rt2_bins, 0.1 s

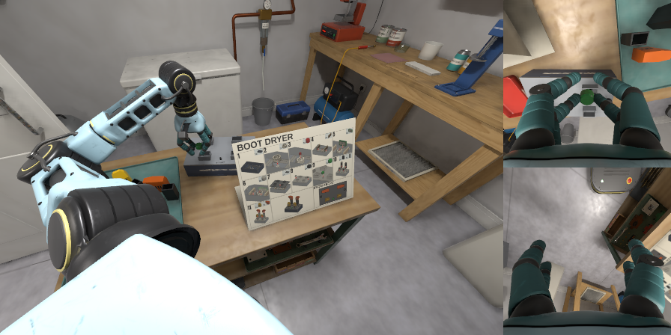R 381 -260 314, 0 0 -100, 0 100 0, 112, tips 19 -66 131, 19 66 131, -19 66 131, -19 -66 131. L 325 486 200, 0 1 -100, -69 72 0, 16, tips 19 16 131, 19 -16 131, -19 -17 131, -19 17 131. Base. Head 42 48. Camera 110 54 604, 50 45 -74, 67 -74 0

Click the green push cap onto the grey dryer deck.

0 128 128 128 128 128 128 0 128 128 128 128 128 128 128 128 128 128 128 128 136 128 123 128 128 128 217 128 128 128 128 128 128 128 128 128 128 128 128 128 128 128 128 128
